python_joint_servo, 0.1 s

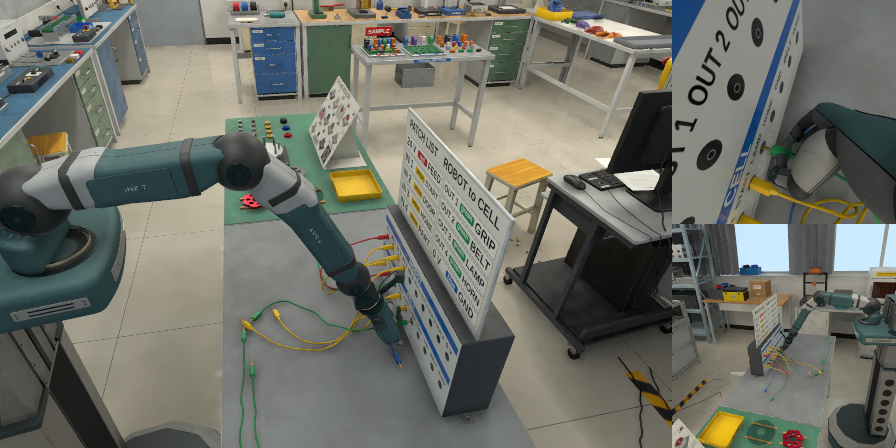R joints 10 76 75 0 112, 730 -88 64, 66 45 -60, -10 -73 -67, 2, tips 18 34 106, 18 57 108, 7 45 62. Torso joints 822. Base. Camera 333 -722 889, 27 77 -58, 95 -32 1
arm.servo_j([0.168, 1.326, 1.315, 0.008, 1.952])
arm.gripper.move(0.002)
arm.move_thumb(0.018, 0.034, 0.106)
arm.move_index(0.018, 0.057, 0.108)
arm.move_middle(0.007, 0.045, 0.062)
torso.move(0.822)
base.move(0.000, 0.000, 0.000)

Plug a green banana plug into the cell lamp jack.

arm.servo_j([0.165, 1.334, 1.287, 0.029, 1.967])
arm.gripper.move(0.000)
arm.move_thumb(0.019, 0.041, 0.103)
arm.move_index(0.020, 0.050, 0.104)
